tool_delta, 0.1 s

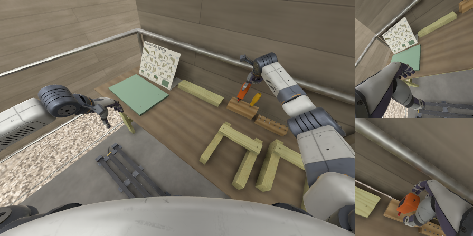R 437 461 623, -8 99 7, 68 0 74, 73, tips 15 3 124, 24 91 126, 6 91 126, -10 40 66, -22 39 60. L -291 433 342, 0 100 0, -26 0 -97, 82, tips 15 2 125, 21 -95 126, 4 -95 126, -12 -95 122, -28 -94 107. Base. Head 0 52. Camera 684, 0 79 62, 100 0 0

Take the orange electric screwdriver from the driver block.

R498503532500500500501t500500500i500500500m500501500r500500500l500500500 L500500500500500500501t500500500i500500500m500500500r500500500l500498499 B500500500 E499500
